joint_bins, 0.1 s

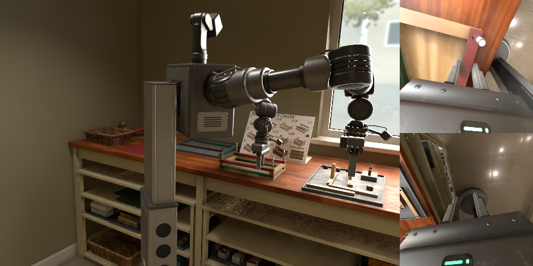R joints 119 64 -124 114 -78 8 2, 435 -456 207, 0 0 -100, -70 -71 0, 33. L joints 91 10 -117 111 -64 -9 -43, 421 93 60, 0 0 -100, -78 -63 0, 28. Torso joints 874. Base. Camera -379 -1218 515, 33 92 -19, 94 -34 3

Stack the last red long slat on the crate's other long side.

128 128 128 128 128 128 128 76 128 128 128 128 128 128 128 77 128 128 128 128
